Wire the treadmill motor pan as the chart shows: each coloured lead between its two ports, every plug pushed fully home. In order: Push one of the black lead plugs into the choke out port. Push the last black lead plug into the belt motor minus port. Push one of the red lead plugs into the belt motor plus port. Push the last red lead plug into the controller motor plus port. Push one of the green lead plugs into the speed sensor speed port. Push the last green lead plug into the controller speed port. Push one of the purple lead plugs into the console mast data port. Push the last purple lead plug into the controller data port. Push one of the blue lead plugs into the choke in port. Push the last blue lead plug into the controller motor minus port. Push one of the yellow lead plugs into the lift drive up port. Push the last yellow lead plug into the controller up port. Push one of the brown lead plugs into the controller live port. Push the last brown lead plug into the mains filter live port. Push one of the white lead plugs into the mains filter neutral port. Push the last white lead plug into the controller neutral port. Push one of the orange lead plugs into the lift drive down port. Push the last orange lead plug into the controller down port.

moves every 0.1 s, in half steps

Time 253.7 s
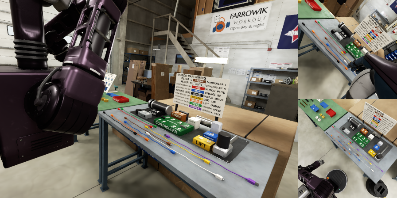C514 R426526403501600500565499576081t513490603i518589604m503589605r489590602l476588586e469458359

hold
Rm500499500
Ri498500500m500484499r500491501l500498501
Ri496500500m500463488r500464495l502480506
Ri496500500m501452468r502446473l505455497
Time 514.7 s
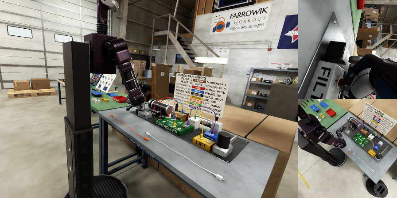C514 R497601556576564511488497599003t511529603i513551607m505538553r491536547l481535543e486552466

R473482494t500495500i500503499
R455460483497502503500t501490501i500508499m500499502r500499502l500499502e496502489
R444444469498504507500t501493501i500508499m500498504
R450442455497510518500i499506500m500499506r500498506l501498505
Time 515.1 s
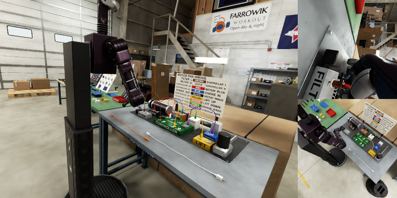C514 R488592551573568508490499599014t512521604i513559605m505536556r492535549l481534545e485553465

R466448446498518528500i500501500m500500505r500499503l501500503e472514452
R486460435499522532500t501500500m500501505l500500503e466514439
R503472428499522532500r500500502l500500501e481506433
R517482421500522534500l500500501
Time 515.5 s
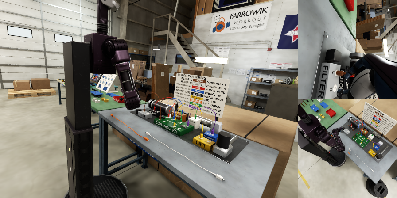C514 R485585537557582499504499600015t512520604i513559606m505537561r492534552l481534548e480555453

R525492419502522533500m500500502l500500501
R534500420502522533500r500500502
R537504425504520532500
R540504427506520534500l501500501
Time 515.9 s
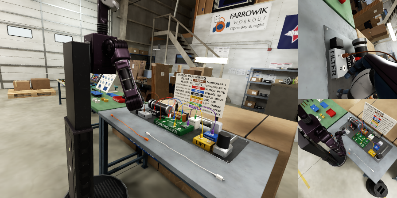C514 R491585521535593494519499598015t513520604i513559606m505537563r492534555l481534549e484550437

R539504425506522534500
R539504425508522531500r500499501
R539506425508520531500l500499501
R537508425510520532500e533424416
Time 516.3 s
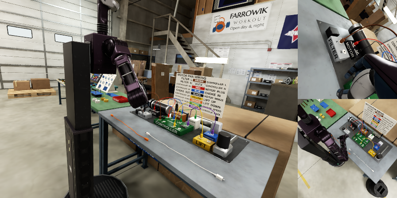C514 R499587505512599497533499594015t513520604i513559606m505537563r492534556l482533550e490540420

R537508425512522532500
R537506425513522529500
R539504423513520529500
R539504423516520531500
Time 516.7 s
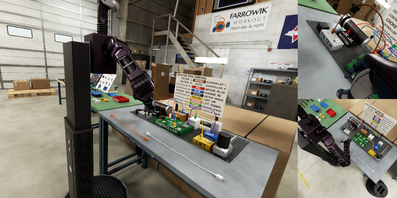C514 R506588490490599506547499588015t513520604i513559606m505537563r492533556l482533550e495523405

R541506422515520529500
R540508420517522528500
R538510421519522528500
R537510425519520528500
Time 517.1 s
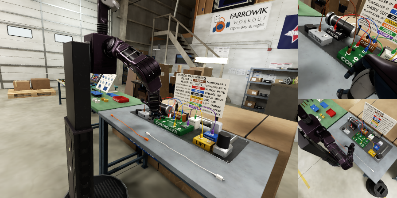C514 R513590474473594521560499580015t513520604i513559606m505537563r492533556l482533550e500505399

R537510425521520527500
R541508424522522524500
R535508424522522524500
R530508428522518523500
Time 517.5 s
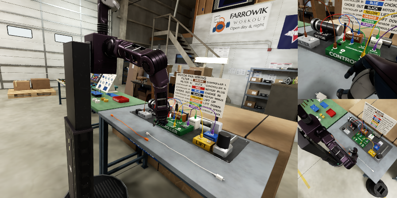C514 R521591458461583540571499570015t513520604i513559606m505537563r492533556l482533550e505497400

R526506435519516519500
R515504460512510511500
R504502486504504505500
hold
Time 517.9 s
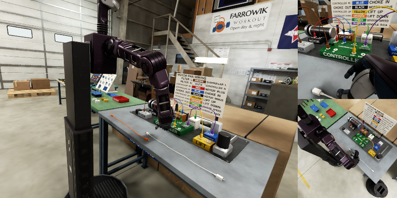C514 R524592451458577548575499566015t513520604i513559606m505537563r492533556l482533550e504498400

hold
hold
hold
R480520523
R459540544502498499500
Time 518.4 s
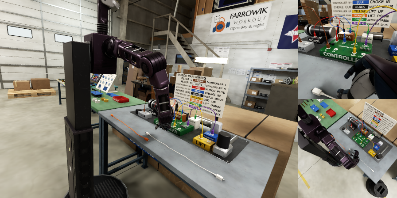C514 R522593453458577548575500566015t513520604i513559606m505537563r492533556l482533550e504500400

R445556559
R446562561500498500500
R453560552500498500500
R465552536500498500500
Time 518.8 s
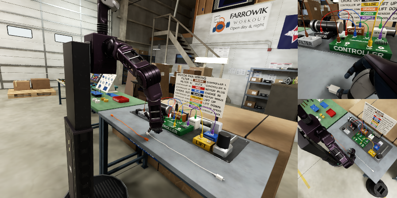C514 R512605464457576548574499567015t513520604i513559606m505537563r492533556l482533550e500513403

R479540521
R489530512
R495516506
hold
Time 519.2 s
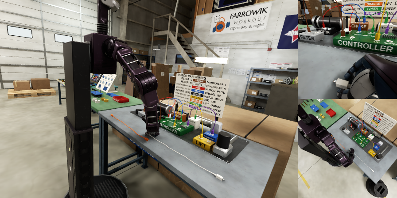C514 R509611467457576548574499567015t513520604i513559606m505537563r492533556l482533550e498520406

hold
Rt500504500i500494499
Ri500494500
hold
Rt499504500i500496500
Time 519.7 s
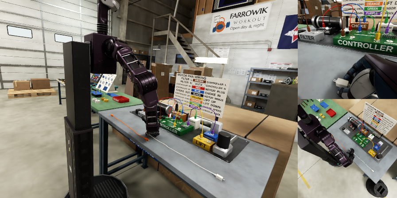C514 R509611467457576548574499567009t513524604i513554606m505537563r492533556l482533550e498520405

Ri500494500
Rt499503500
Rt499504500i500495500
Rt499504500
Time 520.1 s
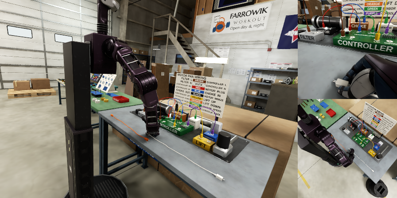C514 R509611467457576548574499567005t513526605i513550606m505537563r492533556l482533550e498520405

Rt500504499i501494498m500500499r500500499
Rt500509497i502489496m500500497r500500498l501500498
Rt501514495i503484494r500500497
Rt500510497i502490497m500500497
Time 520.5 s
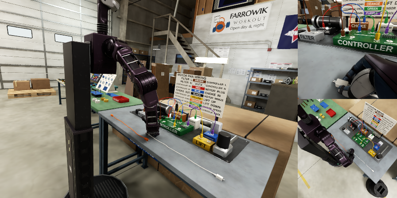C514 R509611467457576548574499567003t514527604i514548605m506537560r492533554l482533549e498520405

R499488503500498500500t500506498i501494498m500500497r500500497l501500498
R499464504497496499500
R497448509491490492500m500500497r500500498l500500498
R491444519487482485500t501507498r500500498l500500498
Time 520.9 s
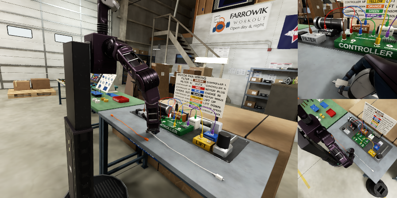C514 R509606467457578545572499570004t513526604i514548606m506537557r492533551l483533547e500514403

R488450529483476480500t501509498i501492497m500500497
R487456540480474477500t501510497i501490496r500501498l500501498
R485462545482474476500t501512496i502489495m500500498r500501498
R481468548484474476500t501513495i502488495m500501498
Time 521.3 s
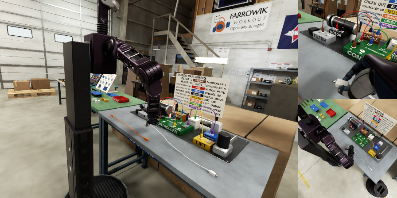C514 R507597474464589527559499581003t513527604i513548605m506537555r492534549l482534545e502507402

R482476550484474476500t501512496i502489496l500501499
R481480552485474473500t501507498i501494498r500501499l500501499
R479482553487474473500t501506499
R477486553487474473500m500500501
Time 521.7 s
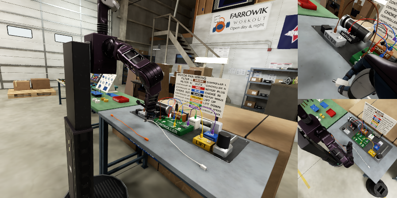C514 R504593483478597512543499591004t514527604i514548605m506538553r492535548l482535544e503510404

R477488555490474474500e511532528
R479488555491472471500
R478488551491474471500
R476490550493474471500
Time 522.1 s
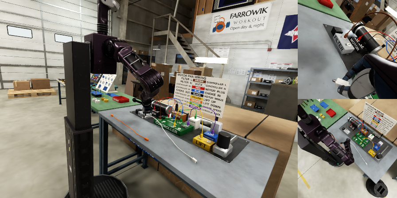C514 R500591493496600502525499597004t514527604i514548605m506538554r492535548l482535543e504518410

R476490550495474470500
R476488550495474470500
R476488550497474471500
R476490551499474471500
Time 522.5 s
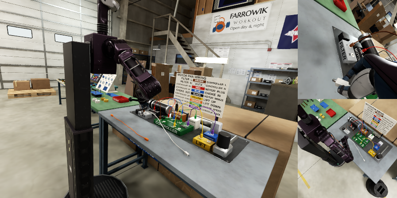C514 R496588503516599500506499600004t514527604i514548605m506538554r492535548l482535543e503527417

R480490550501474468500
R479490548501474470500
R482490550501474470500
R483492552503474470500
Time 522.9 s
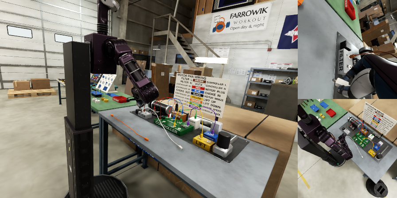C514 R493586513536593505488499599004t514527604i514548605m506538554r492535548l482535543e502534425

R486494550506474471500
R490496549508474470500
R495494550508474472500
R499492551510474472500
